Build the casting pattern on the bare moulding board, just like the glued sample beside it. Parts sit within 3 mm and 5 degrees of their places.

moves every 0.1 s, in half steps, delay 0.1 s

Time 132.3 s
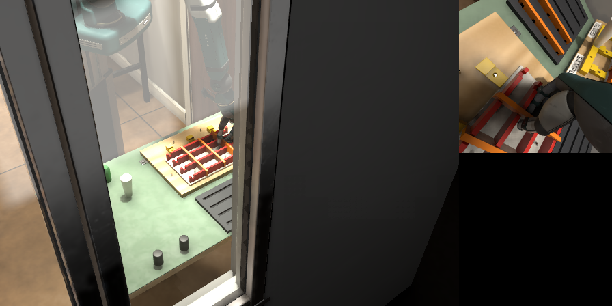C541 R499805618470585457578548540014t518519626i522547619m504550622e470662636

Rt498495500
Rt499494500i499498499
Rt499494500i499498499
hold
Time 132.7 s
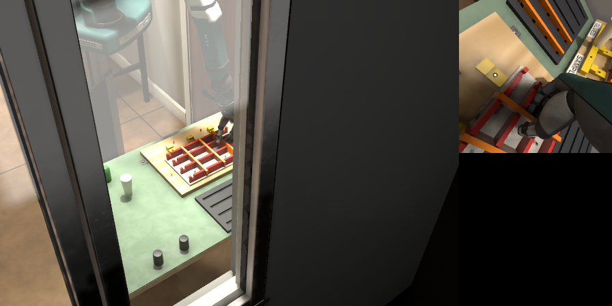C541 R499805618470585457578548540019t515514626i522546619m504550621e470662636

Rt499495499i500500499
Rt499496499i500501500
R503500503t499496499i501502501
R506498503500498500500t499495499i501503502
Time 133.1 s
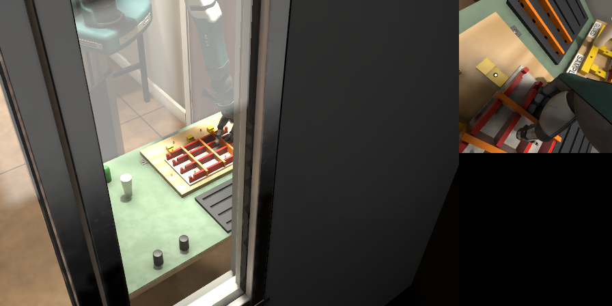C541 R499805618470585457578548540024t515508625i522545618m504550621e470662636

R506494503i501503502
R503488503t500499500i500501501
R501486501t500501500i499499500
R500488500t501506500
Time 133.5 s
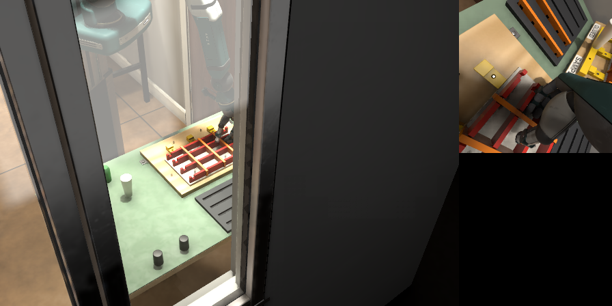C541 R500804618470585457578548541030t514504624i523548620m504550621e470661637

R497494497t501507500
R493498496500502500500i499499500
R491500494t500504500
R494502494t500504500
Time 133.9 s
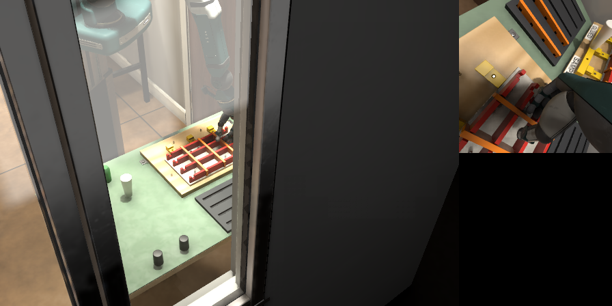C541 R499802618470585457578548540022t515511624i521547620m504550621e469659637

R497500497
R500498500
Rt500502500i500499500
hold
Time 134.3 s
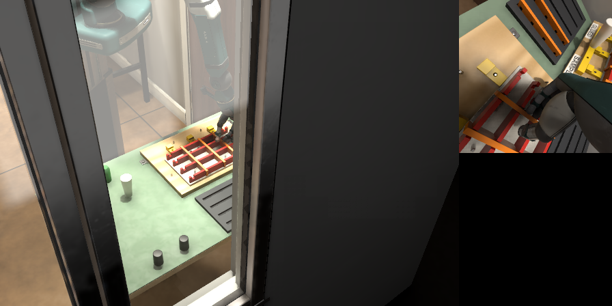C541 R499802617470585457578548540019t515514624i521546620m504550621e469659636

Ri500500501
Ri500501501
Ri500502501
R501498501i500504501
R503494503i500504501
R504476504i500501500
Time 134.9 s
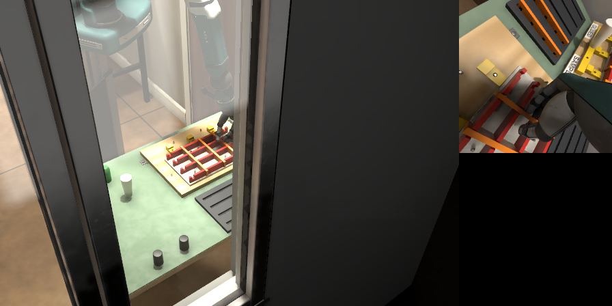C541 R499802618470585457578548540019t515515624i521549621m504550621e469659637

R509462511i500498500
R527464541501498496500
R549476570503498494500
R560488587503498494500
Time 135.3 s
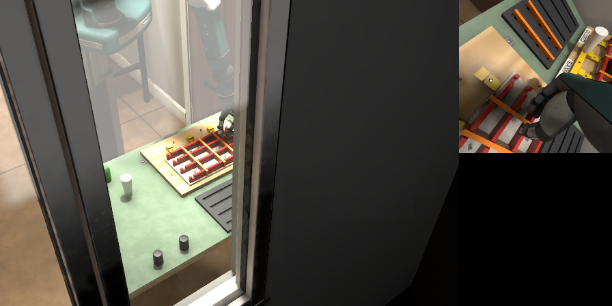C541 R503795623472586457579546541018t515515624i521548622m504550621e469653643

R563496593504498493500
R563500593506498494500t500501500
R561498594506500494500
R563498596507500493500
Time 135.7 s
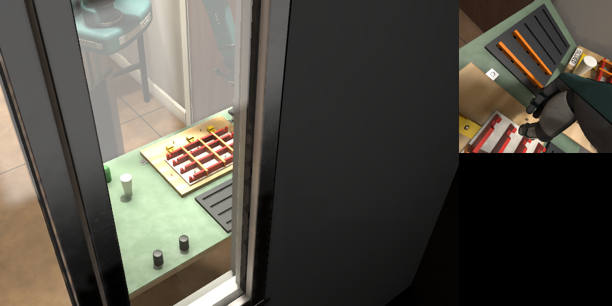C541 R514795640476588460580542543018t515515624i521547622m504550621e472654653

R563502596507500493500
R560510593507502493500
R557520587506502494500
R543534565504502496500
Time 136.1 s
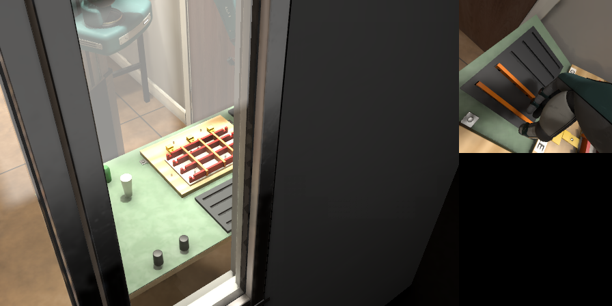C541 R527795660479591464582536545017t515516624i521547622m504550621e476658665

R524542541503502497500
R510530518
hold
hold
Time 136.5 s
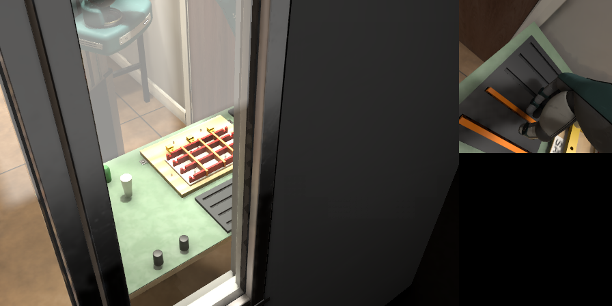C541 R534802669480592467583534545017t515516624i521547622m504550621e478667670

R499500501
R501504501
R503522503500498500500
R503540503
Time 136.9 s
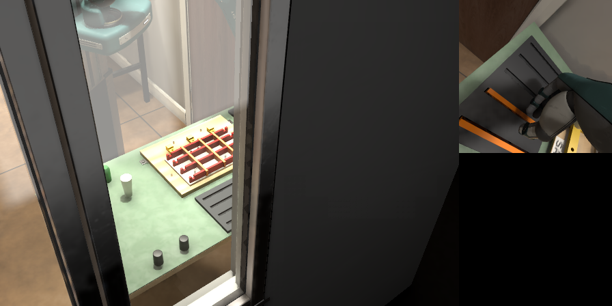C541 R534803670481592467583534545017t515516624i521547622m504550621e479669671

R499540501
R496528499
R496514499
hold
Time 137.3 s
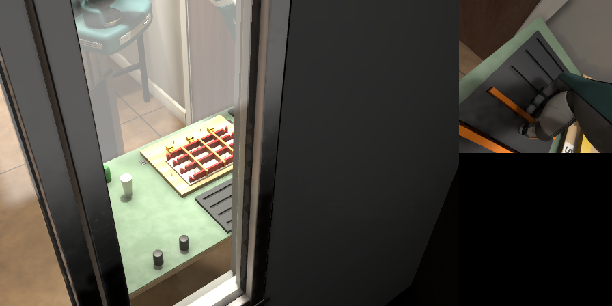C541 R534810670481592466582534545017t515516624i521546621m504550621e480674671

R500502500
Ri500503500
Rt500511500i500503500m500497496
Rt500519500i500497496
